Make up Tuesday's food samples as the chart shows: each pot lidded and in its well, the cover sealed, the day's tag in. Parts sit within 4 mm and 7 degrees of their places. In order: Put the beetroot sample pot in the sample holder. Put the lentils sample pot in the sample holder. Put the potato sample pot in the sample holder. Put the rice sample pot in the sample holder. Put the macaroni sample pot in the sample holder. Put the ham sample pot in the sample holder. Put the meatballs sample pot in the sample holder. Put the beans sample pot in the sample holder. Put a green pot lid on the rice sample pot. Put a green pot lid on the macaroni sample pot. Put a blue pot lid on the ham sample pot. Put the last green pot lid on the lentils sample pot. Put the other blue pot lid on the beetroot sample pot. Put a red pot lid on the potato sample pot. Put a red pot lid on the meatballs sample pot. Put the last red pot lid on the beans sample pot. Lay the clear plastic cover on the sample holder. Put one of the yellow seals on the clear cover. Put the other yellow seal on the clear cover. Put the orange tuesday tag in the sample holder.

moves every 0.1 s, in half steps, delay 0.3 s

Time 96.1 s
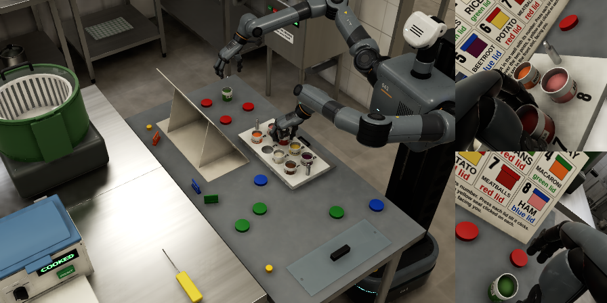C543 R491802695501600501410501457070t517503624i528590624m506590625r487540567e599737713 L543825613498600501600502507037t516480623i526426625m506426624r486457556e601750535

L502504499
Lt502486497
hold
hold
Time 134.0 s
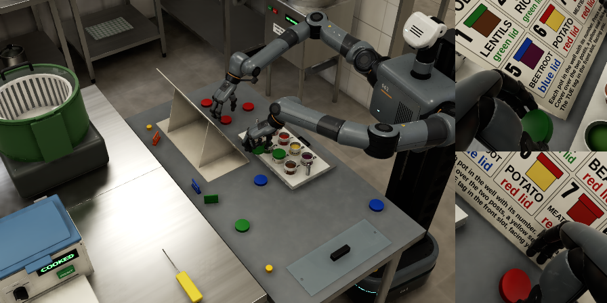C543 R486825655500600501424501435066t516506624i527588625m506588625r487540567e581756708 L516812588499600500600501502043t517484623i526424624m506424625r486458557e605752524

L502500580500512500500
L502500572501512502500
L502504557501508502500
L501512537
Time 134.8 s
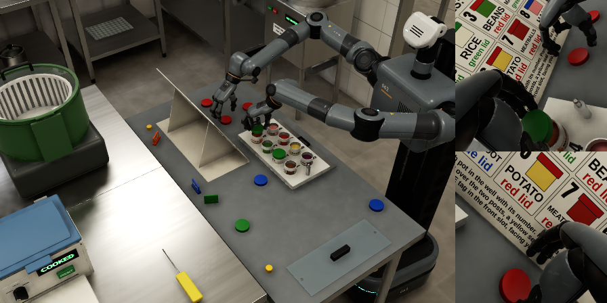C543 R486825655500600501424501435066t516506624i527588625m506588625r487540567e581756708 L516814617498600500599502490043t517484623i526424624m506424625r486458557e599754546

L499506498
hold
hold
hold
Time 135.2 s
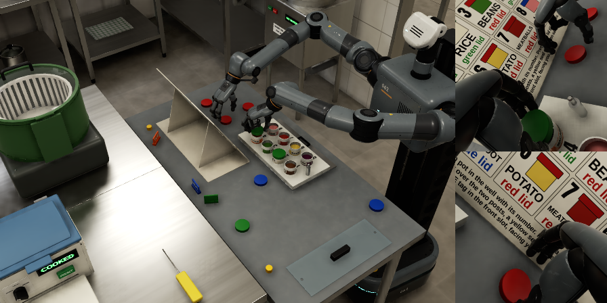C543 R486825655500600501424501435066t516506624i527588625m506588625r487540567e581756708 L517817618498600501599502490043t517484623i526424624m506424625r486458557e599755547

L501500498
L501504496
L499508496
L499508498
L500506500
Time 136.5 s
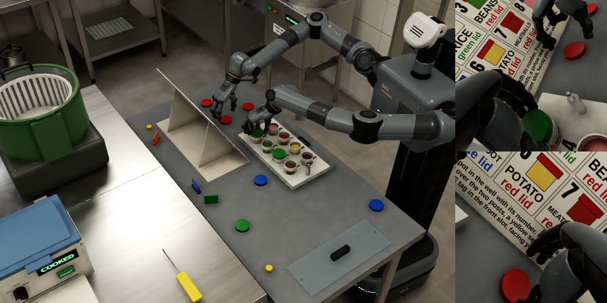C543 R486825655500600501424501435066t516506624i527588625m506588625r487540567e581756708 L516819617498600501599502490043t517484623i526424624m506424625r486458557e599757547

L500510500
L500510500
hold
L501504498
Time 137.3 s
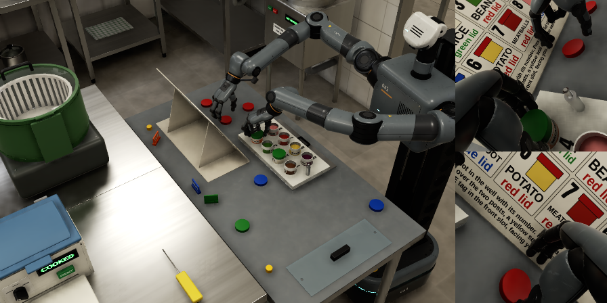C543 R486825655500600501424501435066t516506624i527588625m506588625r487540567e581756708 L517821617498600501599502490043t517484623i526424624m506424624r486458557e599758547

hold
L500500500
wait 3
L500500500
hold
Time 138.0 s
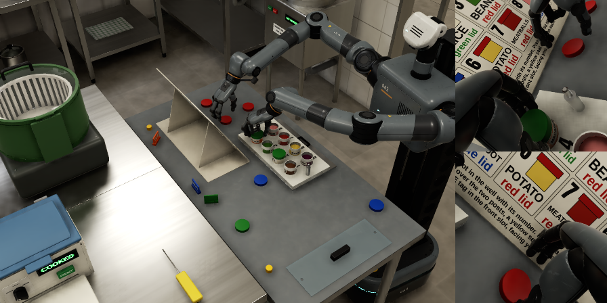C543 R486825655500600501424501435066t516506624i527588625m506588625r487540567e581756708 L517822617498600501599502490043t517484624i526425624m506424624r486458557e599758547

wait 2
Lt500491499i500504500m500504499
Lt500497500i500501500m500502500
Lt500501500i500499500m500499500
Lt500501500i500499500m500499500
Lt500502500i500498500m500498500
Lt500502500i500497500m500497500
Lt500505500i501495500m500494500r500500501
Li501494500m500494500r500501505
Lt500503500
Lr500501505
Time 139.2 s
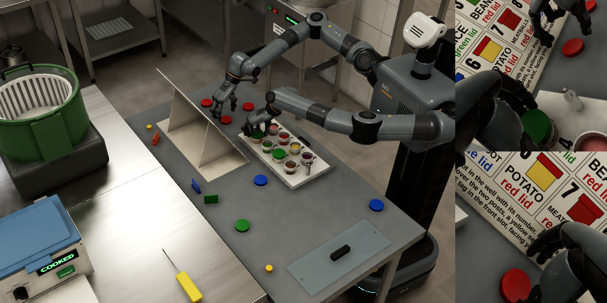C543 R486825655500600501424501435066t516506624i527588625m506588625r487540567e581756708 L517822617498600501599502490048t516487624i526422624m506422624r486458557e599758547

L500498500r500501505
L501482498r500501505
L501464496
L503452479500502500500
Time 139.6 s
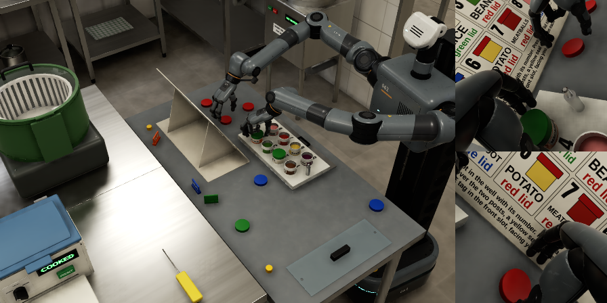C543 R486825655500600501424501435066t516506624i527588625m506588625r487540567e581756708 L516822617498600501599502490058t516491624i527417624m506416624r487459562e599758547

L504452458500504500500
L501470432500504500500
L501490415499504498500t501502500i500497500m500498500
L501504409499506498500m500497500
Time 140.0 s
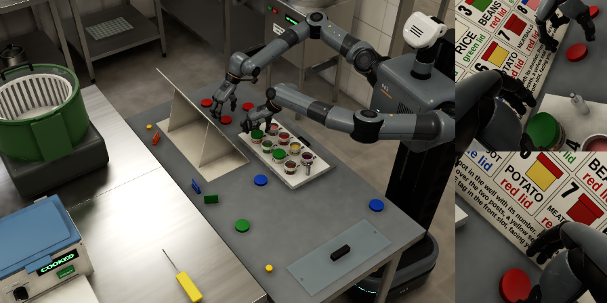C543 R486826655500600501424501435066t516506624i527588625m506588625r487540567e581756708 L517816616498600501599502489058t516491624i527417624m506416624r487460566e599755544

L502506413500506500500t500502500i500497500
L502504413502506499500
L504500412
L504500410499504498500
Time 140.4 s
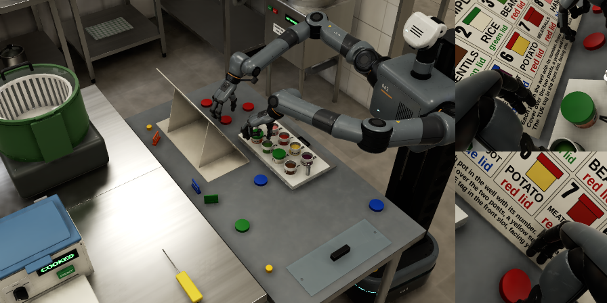C543 R486825655500600501424501435066t516506624i527588625m506588625r487540567e581756708 L517812599498600500599502486061t517492624i527415624m506415624r487460567e602753530

L503506415499506498500
L503522423500506500500
L504540437500504500500
L503554462
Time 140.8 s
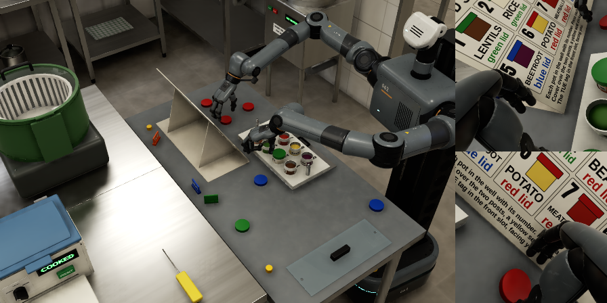C543 R486825655500600501424501435066t516506624i527588625m506588625r487540567e581756708 L518812580498600501598502482063t517493624i527413624m506413624r487460567e608755516

L500562485
L501556498
L502542501
L502530499
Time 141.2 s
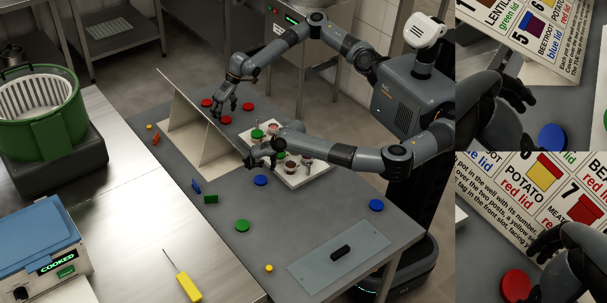C543 R486825655500600501424501435066t516506624i527588625m506588625r487540567e581756708 L518820567499600501598502479063t517493624i527413624m506413624r487460567e613760508

L501520498
L499512498
L498510501
hold
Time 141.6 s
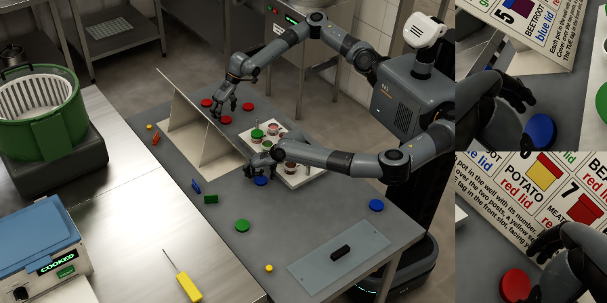C543 R486825655500600501424501435066t516506624i527588625m506588625r487540567e581756708 L518830566499600501598501479063t517493624i527413624m506413624r487460567e613764509

hold
hold
hold
L502500499t500498500i500503500m500502500
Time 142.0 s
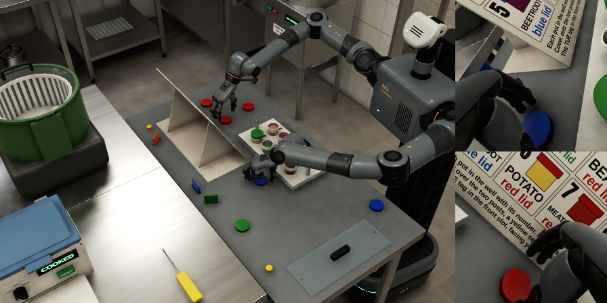C543 R486825655500600501424501435066t516506624i527588625m506588625r487540567e581756708 L518832566499600501598501479063t517493624i527413624m506413624r487460567e612765509

L501502498t500497500
L499506496t501490500i500505501m500505500r500500498
L499506496t500499500i500501500m500501500r500500501
L500506500t500501500m500501500r500500501
L500504500t500503500r500500501
L500504500
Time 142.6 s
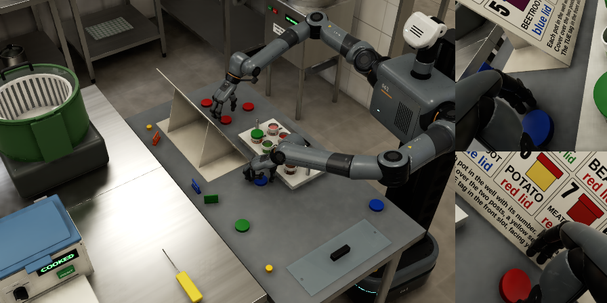C543 R486825655500600501424501435066t516506624i527588625m506588625r487540567e581756708 L518833566499600501598502479057t517490624i527416625m506416624r487460566e613766509

L502506499
L500500500
Lt500501500
L500500500
hold
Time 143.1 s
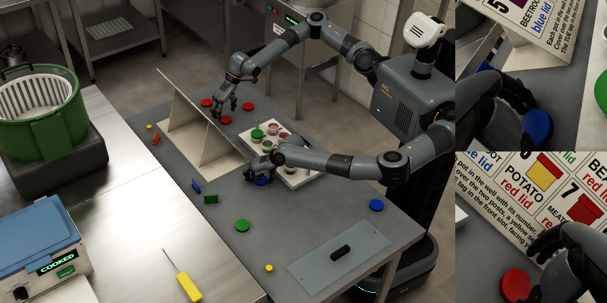C543 R486825655500600501424501435066t516506624i527588625m506588625r487540567e581756708 L518834566499600501598501479056t517489624i527416624m506416624r487460567e612766509

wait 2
Lt500499500i500502500m500502500
Lt500495500i499506500m500505500
hold
Li500505500m500505500
L500502500t500496500i500504500m500504500
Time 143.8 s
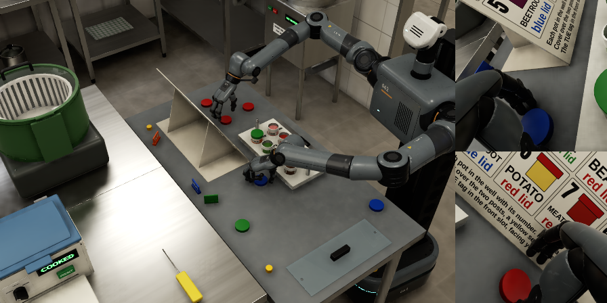C543 R486825655500600501424501435066t516506624i527588625m506588625r487540567e581756708 L518834566499600501598501479056t517490624i527417624m506417624r487460567e613766509

Lt500496500
Lt500501500
Lt500491499i500503500m500504499r500500499
Lt501480497i499509499m500509498r500500497
Lt502473495i499511498m500511497
Lt502478496i499510498m500509497r500500497
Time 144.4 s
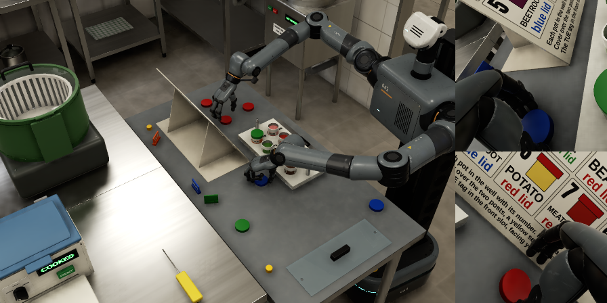C543 R486825655500600501424501435066t516506624i527588625m506588625r487540567e581756708 L518834566499600501598501479046t517486624i526424625m506424625r487460567e612766509

Lt502480497m500510498r500500497
Lt502484498i499508499m500508499r500500497
Lt502487498i499507499m500507499r500500497
Lt502489499i500506500m500506499r500500497
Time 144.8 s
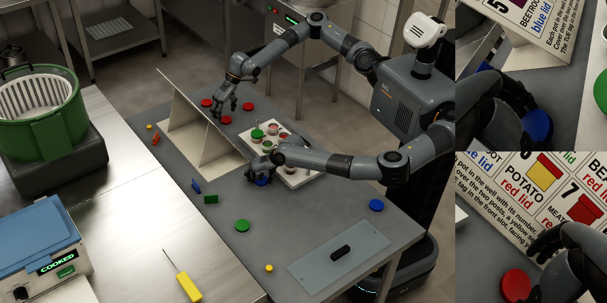C543 R486825655500600501424501435066t516506624i527588625m506588625r487540567e581756708 L518834566499600501598501479042t516484624i526425624m506425624r487460563e612766509

Lt501491499i500505500m500505499
Lt501493499i500504499m500504499r500499497
L502500499t501494499i500503499m500503499r500499499
L502486499t501495499m500502499r500499500
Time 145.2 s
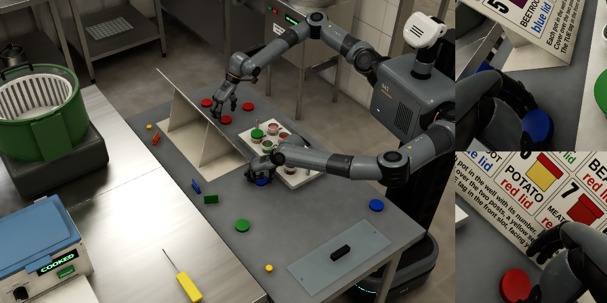C543 R486825655500600501424501435066t516506624i527588625m506588625r487540567e581756708 L518834566499600501598501479043t517484624i526424625m506425625r487460560e612766509

L500464500t501493500m500503500
L500440500t501489499i500505500m500505499
L502424501t501487499i499507500m500506499r500499499
L505422517500498500500
L508428537500496500500t500489499i500506499r500499498
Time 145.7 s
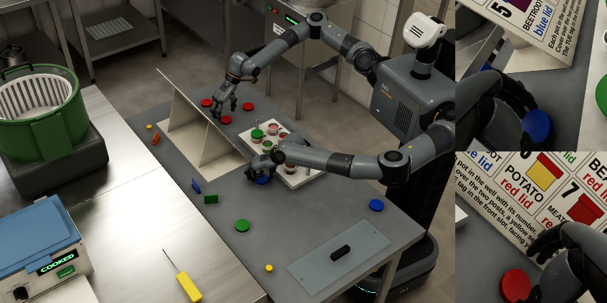C543 R485826655500600501424501435066t516506624i527588625m506588625r487540567e581756708 L518830566499600501598501479044t517485623i526424624m506425625r487459558e613765508

L512452563500492500500t500492499i500505499m500504499
L519480582500488500500t500493499i500504499m500503499
L521498590499486498500t501494499i500503499r500500501
L523500587500488500500m500502499r500501502
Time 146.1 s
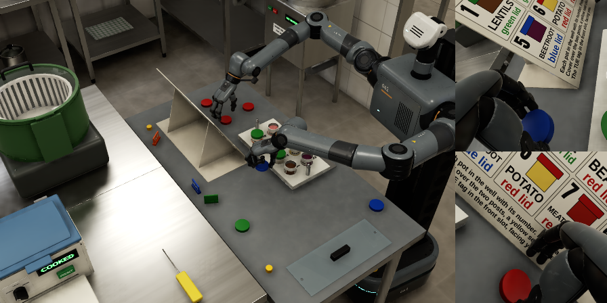C543 R486825655500600501424501435066t516506624i527588625m506588625r487540567e581756708 L519815569498600501598502481043t517485624i526424625m506425625r486458557e613757509

L523500587500488500500t501492499m500503499r500501503
L523502589500488500500t501490499i500505500m500504499r500500501
L524502591500488500500t501488499i500506500m500506499r500500499
L524500591500488500500r500499498
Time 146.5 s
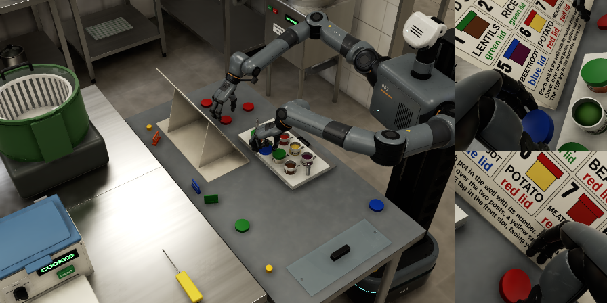C543 R486826655500600501424501435066t516506624i527588625m506588625r487540567e581756708 L523812587499600501599502490044t517485623i526424624m506425625r486458557e608752518

L523498589498486501500
L523498587500486500500t501491499i500505499m500505499
L521500579501488502500t501492499m500504499
L516502568501490502500t501493499i500504499m500503499
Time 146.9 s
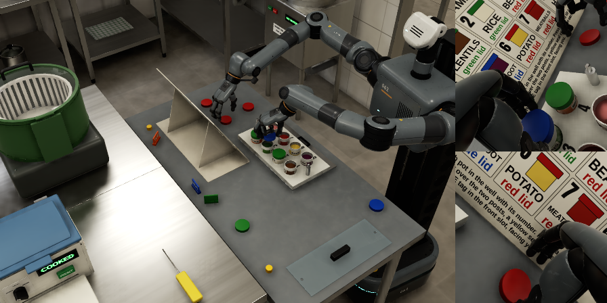C543 R486825655500600501424501435066t516506624i527588625m506588625r487540567e581756708 L528812607499600501600501499043t517484624i526424625m506425625r487458558e602749532

L511508549500492500500r500500501
L508516529r500501501
L503520512t500491499i500505499m500504499
L501518502t500490499
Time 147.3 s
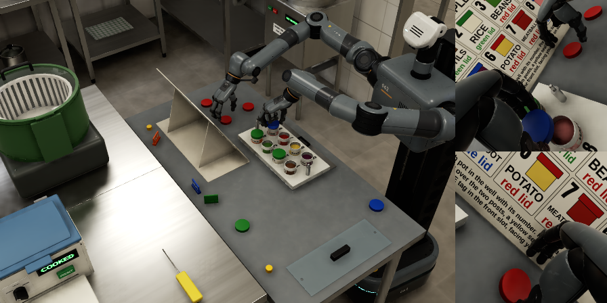C543 R486825655500600501424501435066t516506624i527588625m506588625r487540567e581756708 L532813624498600500600502508044t517485624i526424625m506425625r486457557e600748547

L502512499t500489499m500505499r500499499
L502508499
hold
hold
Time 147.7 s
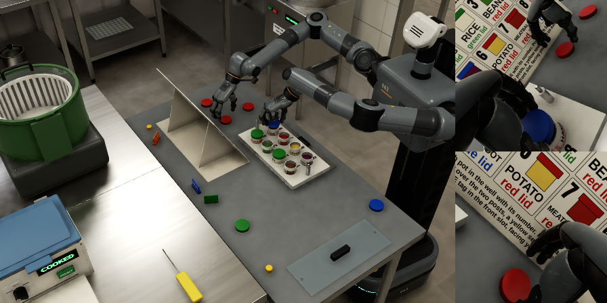C543 R486825655500600501424501435066t516506624i527588625m506588625r487540567e581756708 L533816628499600500599501510044t517485623i526425624m506425625r487458558e599749552

hold
L500500500t501491499r500500499
L501502502
L499504502
hold
L500502500
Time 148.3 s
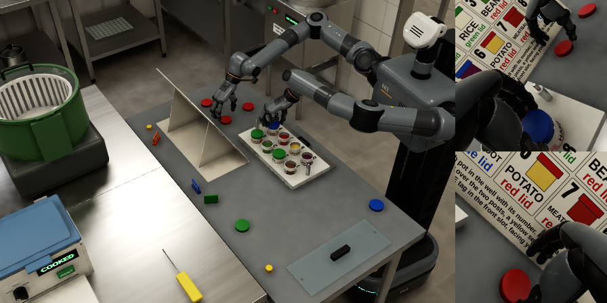C543 R486825655500600501424501435066t516506624i527588625m506588625r487540567e581756708 L533817628498600500599502510043t516485623i526424624m506425625r486457557e599750552

L502504499
L500504500
L501504502
L501506502
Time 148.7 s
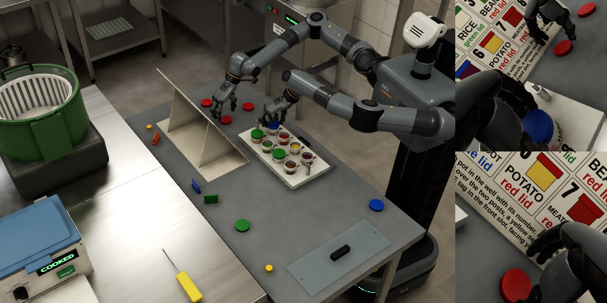C543 R486825655500600501424501435066t516506624i527588625m506588625r487540567e581756708 L533818628498600500599501510043t517485623i526424624m506425625r486457556e599750552

L500506500
L500506500
L500508500
L500508500
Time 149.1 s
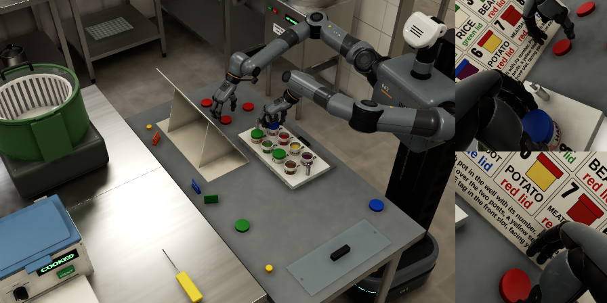C543 R486825655500600501424501435066t516506624i527588625m506588625r487540567e581756708 L533819628498600500599502510043t517485623i526425624m506425625r486457556e599751552

L499508498
L499508498t502490499
L499508498
L500510500t501489499
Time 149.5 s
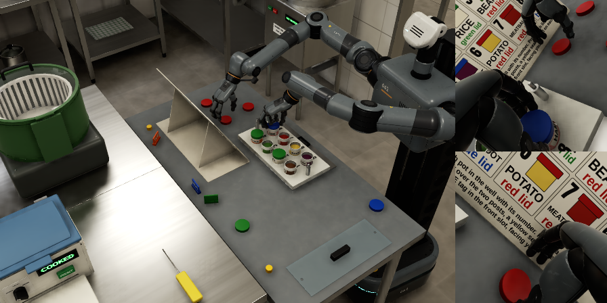C543 R486825655500600501424501435066t516506624i527588625m506588625r487540567e581756708 L533820629498600500599502510043t517485623i526425624m506425624r486457556e599751553

L500500500i500506500
hold
Lt501489499
hold
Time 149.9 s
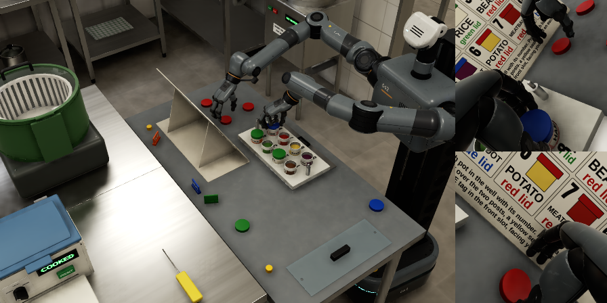C543 R486825655500600501424501435066t516506624i527588625m506588625r487540567e581756708 L533821628498600500599502510043t517485623i526425624m506425624r486457556e599752553

hold
hold
hold
L501498498504500501500t500492499i500505499m500504499
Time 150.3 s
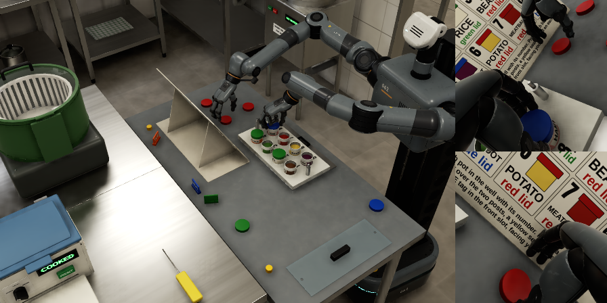C543 R486825655500600501424501435066t516506624i527588625m506588625r487540567e581756708 L533820628498600500599502510043t517484624i526424625m506425625r486457556e599751553

L501496498507500502500t500493499i500504499r500500501
L501494496512500505500t500494499m500503499r500501501
L503494495516500506500r500501502
L503494495518500506500
L503496495518500506500t501491499m500504499
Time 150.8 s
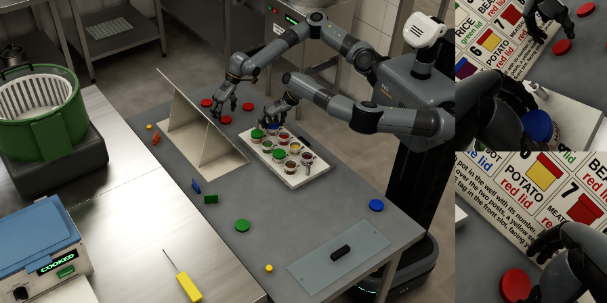C543 R486825655500600501424501435066t516506624i527588625m506588625r487540567e581756708 L533820628498600503599502510043t517485623i526425625m506425625r486457556e599751551

L501496496516500504500t501490499i500505499r500500499
L501498498511500503500r500499499
L501498498507500502500
Lr500499499
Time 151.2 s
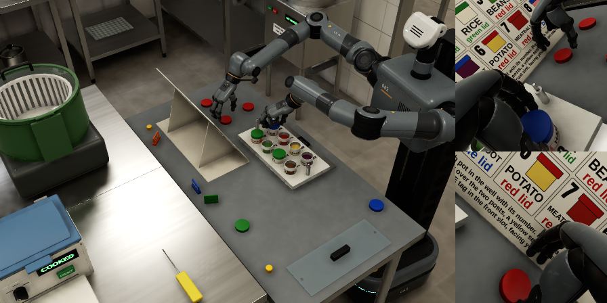C543 R486825655500600501424501435066t516506624i527588625m506588625r487540567e581756708 L533819628493599515599505511043t517485623i526425625m506425624r487458558e600751544

hold
hold
hold
L500500500
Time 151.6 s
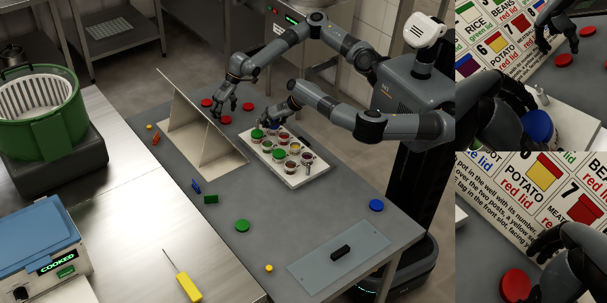C543 R486825655500600501424501435066t516506624i527588625m506588625r487540567e581756708 L533818628491597521599506511043t517485623i526425624m506425624r486457557e600752541

L500502500
L500504500
L500504500
L500504500
L500504500
hold
L500502500
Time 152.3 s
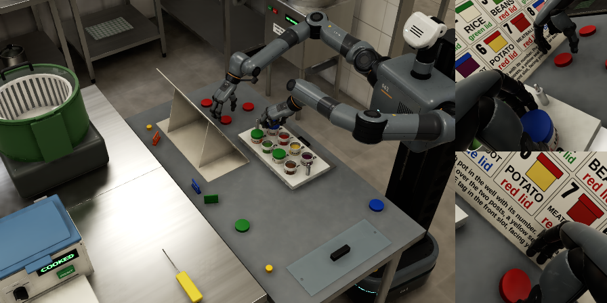C543 R486825655500600501424501435066t516506624i527588625m506588625r487540567e581756708 L533819628491597521599506511043t517485623i526425624m506425624r486457556e600752541

L500504500
hold
L500502500
hold
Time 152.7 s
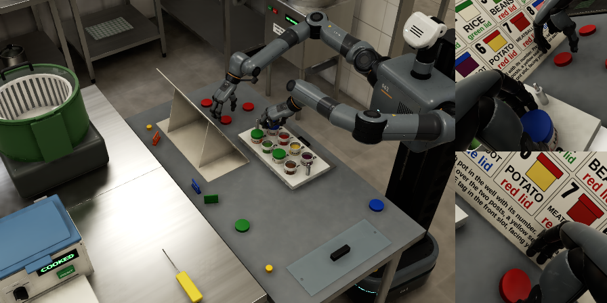C543 R486825655500600501424501435066t516506624i527588625m506588625r487540567e581756708 L533820628491597521599506511043t517485623i526425624m506425624r486457556e600753541

hold
L502502499502500499500
L501502498504500501500
L501500496508500500500
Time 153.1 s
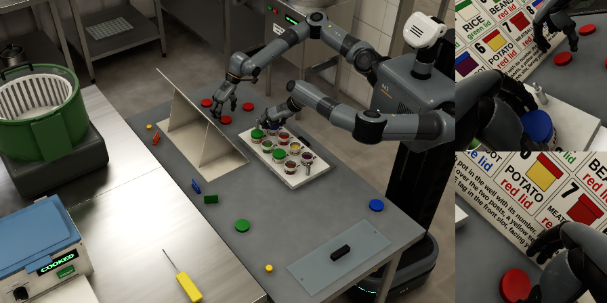C543 R486825655500600501424501435066t516506624i527588625m506588625r487540567e581756708 L533820628491597521599506511043t517485623i526425624m506425624r486457556e600753541

L500502494508500500500
L501502496508500500500
L500504500
L500502500
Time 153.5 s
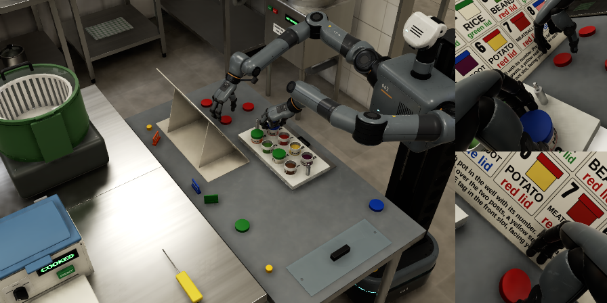C543 R486825655500600501424501435066t516506624i527588625m506588625r487540567e581756708 L533820628491597524599506511043t517485623i526425624m506426624r486457556e600753540

L500502500
L500504500
hold
L500504500
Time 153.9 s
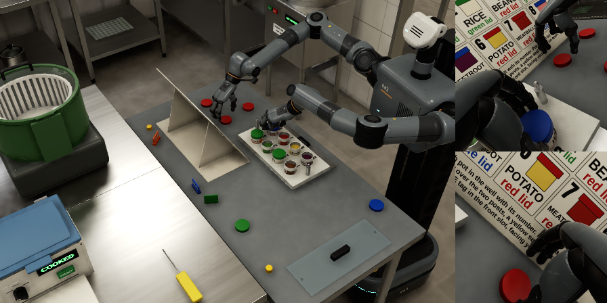C543 R486825655500600501424501435066t516506624i527588625m506588625r487540567e581756708 L533821627492596527599506511043t517485623i526425624m506425624r486457556e600754538

L500506500
L500506500
L500506500
hold
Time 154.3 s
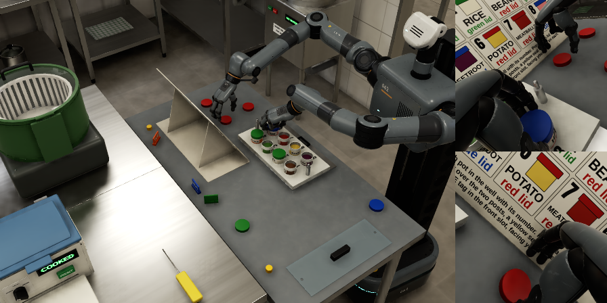C543 R486825655500600501424501435066t516506624i527588625m506588625r487540567e581756708 L533821627491596527599506511043t517485623i526425624m506425624r486457556e600755538

hold
L500500500
hold
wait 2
L500500500
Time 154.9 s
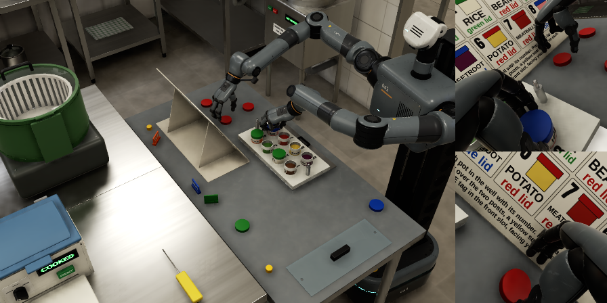C543 R486825655500600501424501435066t516506624i527588625m506588625r487540567e581756708 L533822627491596527599506511043t517485623i526425624m506426624r486457556e600755538

hold
Lt500489499
hold
Lt500490499
Lt500495500i500502500m500502500
Lt501500500i500499500m500501500
Lt501501500m500499500
Lt501502500i500498500m500498500
Lt500502500i500498500m500497500
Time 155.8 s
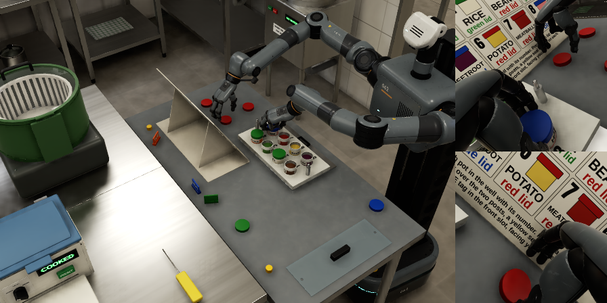C543 R486825655500600501424501435066t516506624i527588625m506588625r487540567e581756708 L533822627491596527599506511044t516485623i526425624m506425624r486457556e600755538

Lt500503500i500497500m500496500
Lt500504500i501494500m500494500r500502504
Lt500502500m500495500r500501505
Lm500496500r500501505
Lr500501505
L500488500r500501505
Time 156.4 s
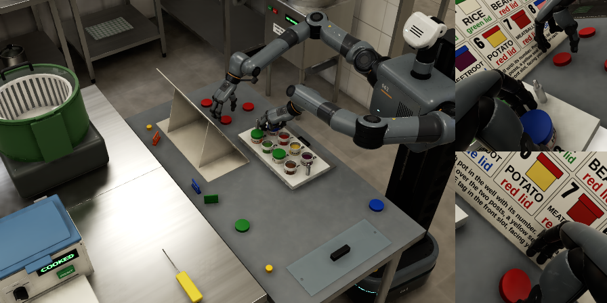C543 R486825655500600501424501435066t516506624i527588625m506588625r487540567e581756708 L533822627491596527599506511052t517489623i527420624m506420624r486457557e600755538

L501470502r500501504
L497454490
L493446473498496499500
L486458448495494497500r500500501
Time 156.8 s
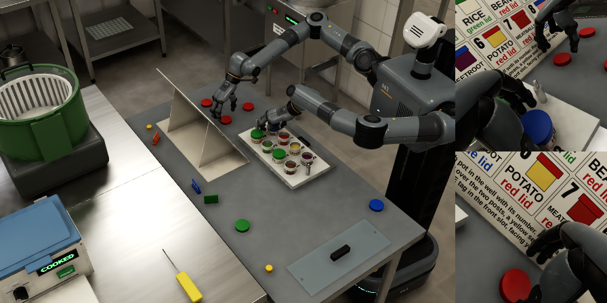C543 R486825655500600501424501435066t516506624i527588625m506588625r487540567e581756708 L533821627491596527599506511057t517490623i527417624m506417624r487459564e600754538

L481480426495492497500
L476496415495492497500t500504500i500496500m500496500
L475500411495490497500
L475500411495490497500t500503500m500497500
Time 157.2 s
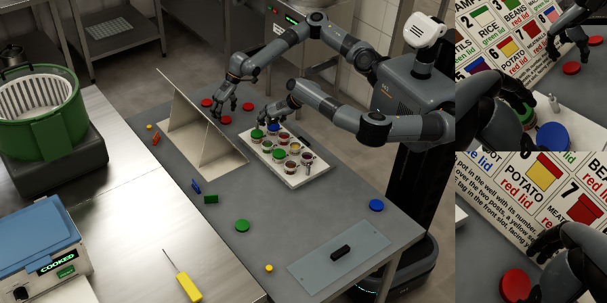C543 R486825655500600501424501435066t516506624i527588625m506588625r487540567e581756708 L531811622491596525599505514057t517490623i527417624m506417624r487459566e602750534

L476502413493490498500
L476502413493490498500
L473498412495490497500
L473498410495490497500
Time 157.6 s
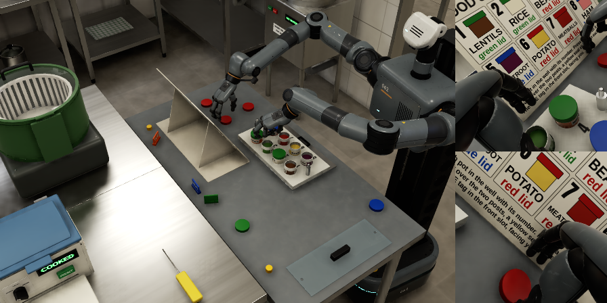C543 R486825655500600501424501435066t516506624i527588625m506588625r487540567e581756708 L526811603492597522598504520063t517493624i527413624m506413624r487459567e605749525

L473502410493492496500
L475502411493492496500
L477502411495490497500
L476502413496490499500
